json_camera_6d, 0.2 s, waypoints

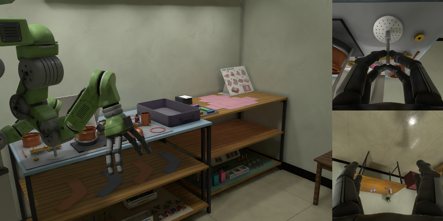R -109 155 915, 33 94 8, 50 -25 83, 126, tips 18 -74 147, 18 74 147, -18 74 147, -18 -74 147. L -634 162 1650, -24 73 64, -84 17 -52, 2, tips 19 9 147, 18 -9 147, -18 -6 146, -18 5 145. Base. Camera 1454, -4 -96 -26
{"right": {"position": [-0.109, 0.155, 0.915], "rotation": [-0.803, 0.233, 0.549, 0.497, -0.248, 0.832], "gripper": 0.126, "thumb": [0.018, -0.074, 0.147], "index": [0.018, 0.074, 0.147], "middle": [-0.018, 0.074, 0.147], "ring": [-0.018, -0.074, 0.147]}, "left": {"position": [-0.634, 0.162, 1.650], "rotation": [0.488, 0.657, -0.575, -0.839, 0.173, -0.515], "gripper": 0.002, "thumb": [0.019, 0.009, 0.147], "index": [0.018, -0.009, 0.147], "middle": [-0.018, -0.006, 0.146], "ring": [-0.018, 0.005, 0.145]}, "base": [0.000, 0.000, 0.000]}

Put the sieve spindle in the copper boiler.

{"right": {"position": [-0.109, 0.155, 0.915], "rotation": [-0.803, 0.234, 0.549, 0.497, -0.247, 0.832], "gripper": 0.126, "thumb": [0.018, -0.074, 0.147], "index": [0.018, 0.074, 0.147], "middle": [-0.018, 0.074, 0.147], "ring": [-0.018, -0.074, 0.147]}, "left": {"position": [-0.630, 0.139, 1.643], "rotation": [0.488, 0.657, -0.574, -0.839, 0.174, -0.515], "gripper": 0.000, "thumb": [0.019, -0.001, 0.142], "index": [0.018, 0.006, 0.140], "middle": [-0.018, 0.006, 0.140], "ring": [-0.018, -0.005, 0.140]}, "base": [0.000, 0.000, 0.000]}
